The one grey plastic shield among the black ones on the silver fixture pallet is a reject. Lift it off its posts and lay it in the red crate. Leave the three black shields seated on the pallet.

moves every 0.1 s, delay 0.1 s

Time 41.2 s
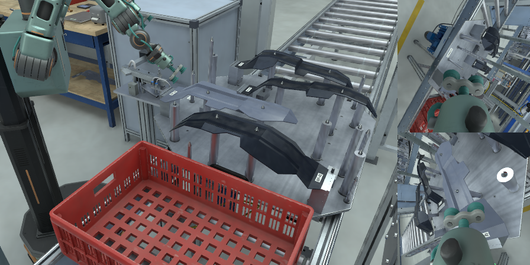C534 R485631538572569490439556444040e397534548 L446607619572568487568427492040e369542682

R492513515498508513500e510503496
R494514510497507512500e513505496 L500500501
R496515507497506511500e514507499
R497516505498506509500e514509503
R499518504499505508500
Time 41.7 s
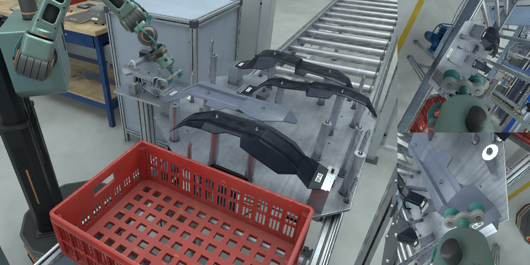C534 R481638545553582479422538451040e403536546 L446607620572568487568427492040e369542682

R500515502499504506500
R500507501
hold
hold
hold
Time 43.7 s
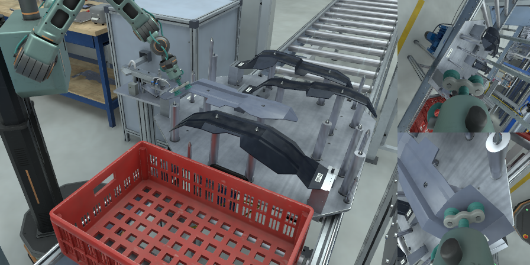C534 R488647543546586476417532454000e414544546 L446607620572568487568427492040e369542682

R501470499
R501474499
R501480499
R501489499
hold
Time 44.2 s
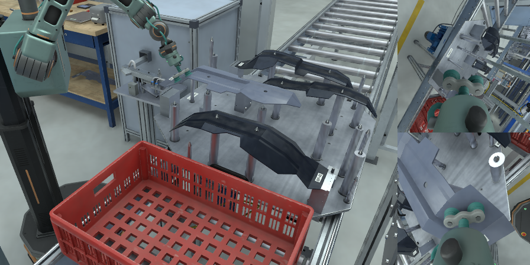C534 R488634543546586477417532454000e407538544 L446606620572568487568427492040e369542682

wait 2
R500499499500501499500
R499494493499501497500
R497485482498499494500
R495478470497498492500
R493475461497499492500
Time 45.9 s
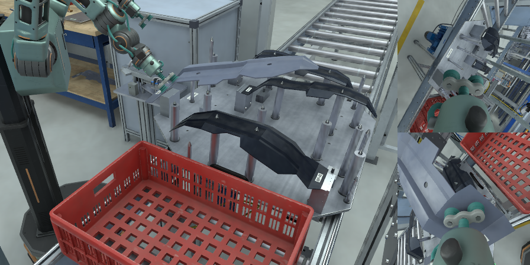C534 R479617488571566474435547440000e390527507 L446606620572568487568427493040e371541679

R491506449500500498500e500501491
R490507451501499499500e505503492
R489507451502499501500e512506493
R488507452502499502500e518509492 L500500503500500500500
R488509454501499503500e523512489 L500500504
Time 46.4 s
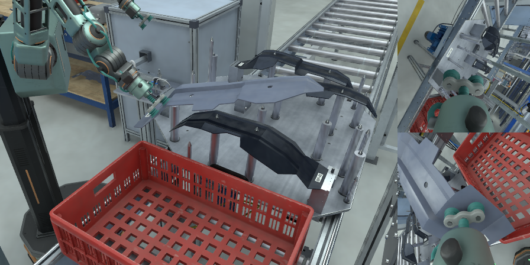C534 R474622458572566478438548438000e392529499 L446606618572568488568427492040e370542681

R487511453501499504500e527517485
R487514451502498504500e530521482
R486516449502498505500e531525478
R485519448502498507500e530529476
R484520450503497508500e526532473
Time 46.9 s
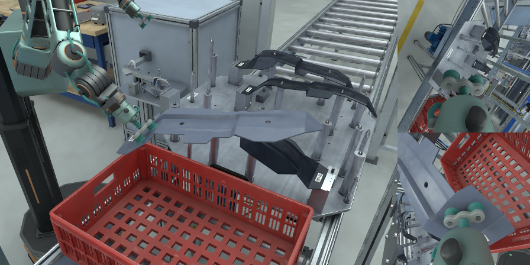C534 R466628433567573484438544435000e407539490 L446606620572568487568427492040e370542681

R483520454503497509500e514528469
R483519458502497509500e508526468 L500500499
R482515466501496508500e506525472
R483512476500497507500
R489508485500498504500
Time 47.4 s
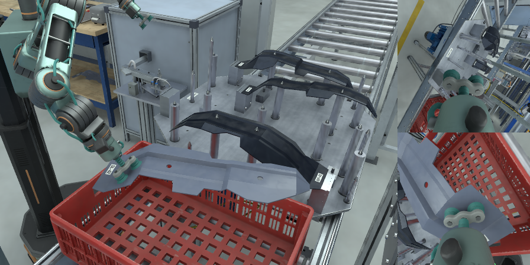C534 R457639409553584494437535431000e415555473 L446606619572568488568427492040e369542682

R496503493
hold
hold
hold
R499513499500500500500
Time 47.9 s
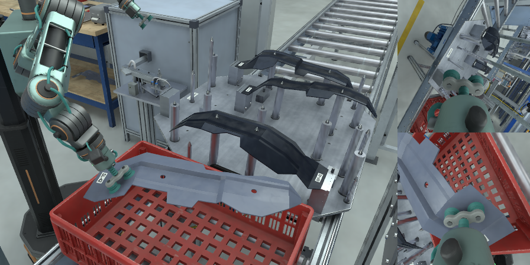C534 R454641405550587495437532429000e415558469 L446606619572568488568427492040e369542682

R498528498499500500500
R497540496498500500500
R497544496498500500500
R497546497
R499546499
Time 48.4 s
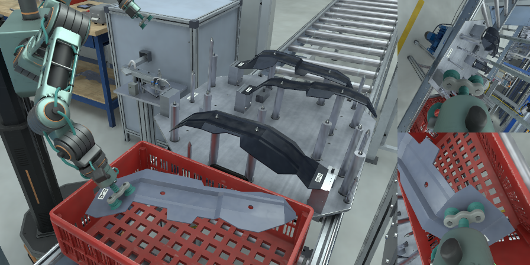C534 R453657404549587494438530428000e419567465 L446606619572568488568427492040e369542682

R499546500
R499546500e510534490
R500544500e515539495
R500539500e514538497
R499530500e511532499
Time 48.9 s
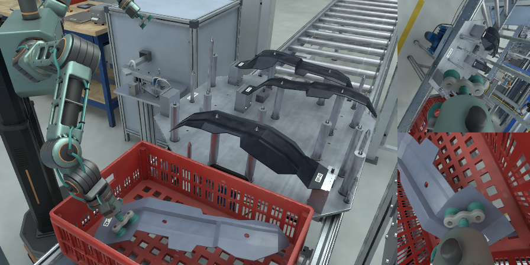C534 R453682403549587493438529427000e424585459 L446606620572568488568427492040e369542682

R499522501e508525500
R499514500e505518500
R499508500e503510501
R499504500e502505501
Re501503500
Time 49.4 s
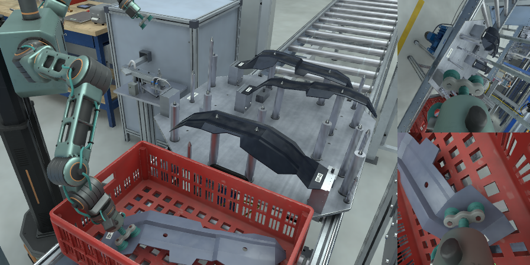C534 R453693403549587493438529427000e428597459 L446606619572568488568427492040e369542682

hold
R500500500
R500500500499500500530
hold
hold
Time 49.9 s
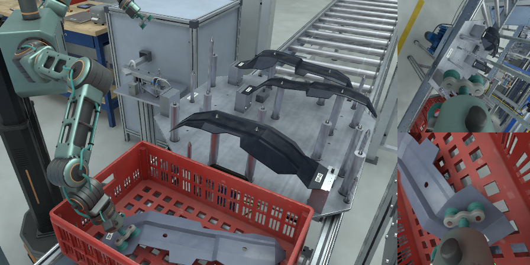C534 R453694403549587494438530427000e428598459 L446606620572568488568427492040e369542682

hold
hold
hold
R500498500
R500490500
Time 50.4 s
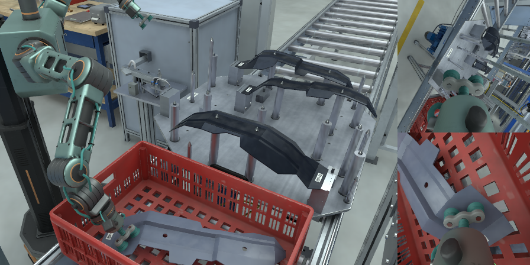C534 R453694403549587493438529427040e429598460 L446606619572568488568427492040e369542682

R501480500e507495509
R501470500
R502462500
R503456500500500496500
R504452500499500492500e492469503
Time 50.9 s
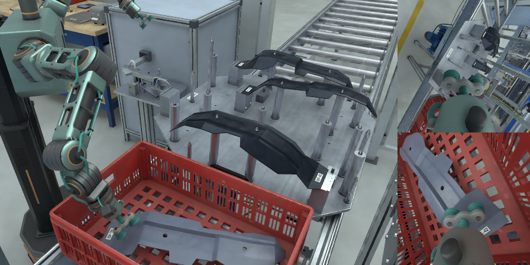C534 R454679403550586493438530427040e431592464 L446607619572568488568427492040e369542682

R506451499498499487500e488468501
R507451499498499485500e486471499
R508454499498500485500e484471499
R508457499498500487500e483473498
R508462499499500491500e482473499
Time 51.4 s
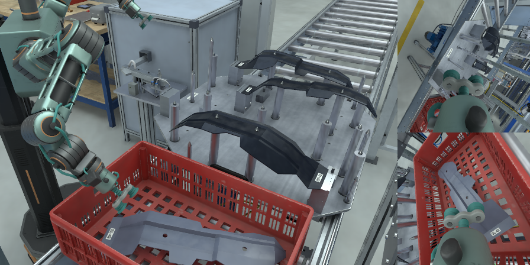C534 R457653403569572490447541426040e425576465 L446606619572568488568427492040e369542682

R507470499500500495500e485477501
R504483500500500497500
R501495500
hold
hold
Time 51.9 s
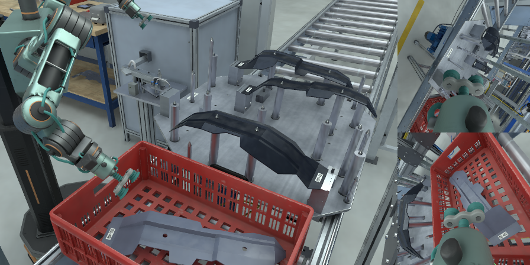C534 R459643403574567490450544426040e419567465 L446606619572568488568427492040e369542682

hold
hold
hold
hold
hold
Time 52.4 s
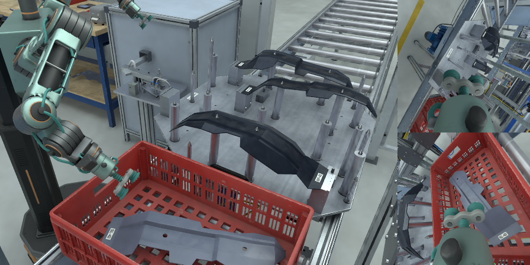C534 R459643403574567490450544426040e419567465 L446606619572568488568427492040e369542682

hold
hold
hold
hold
hold
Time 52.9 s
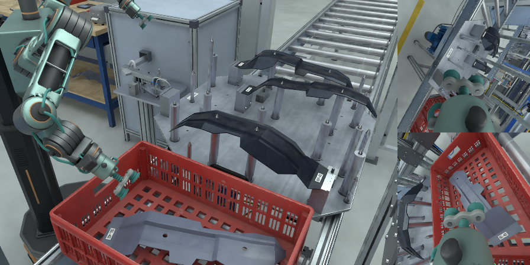C534 R459643403574567490450544426040e419567465 L446606619572568488568427492040e369542682

done
